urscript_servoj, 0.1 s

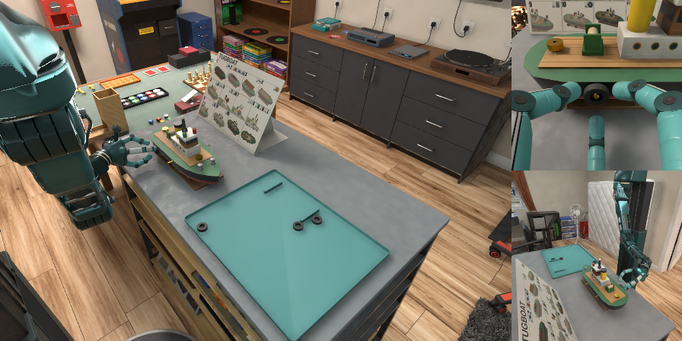R joints -79 20 59 -105 -48 -128, 390 451 913, 95 -2 -31, -17 -86 -48, 39, tips 0 -28 152, 24 14 153, -24 14 152. Torso joints 706. Base. Camera 42 -527 1586, 52 58 -63, 75 -67 0
servoj([-1.3750, 0.3549, 1.0337, -1.8334, -0.8403, -2.2291])
rq_move(187)
set_thumb([0.000, -0.028, 0.152])
set_index([0.024, 0.014, 0.153])
set_middle([-0.024, 0.014, 0.152])
set_torso([0.706])
set_base([0.000, 0.000, 0.0000])

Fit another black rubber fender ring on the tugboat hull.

servoj([-1.3986, 0.3434, 1.0692, -1.8042, -0.8584, -2.2689])
rq_move(186)
set_thumb([0.000, -0.028, 0.153])
set_index([0.025, 0.014, 0.153])
set_middle([-0.025, 0.014, 0.152])
set_base([0.000, 0.000, 0.0004])
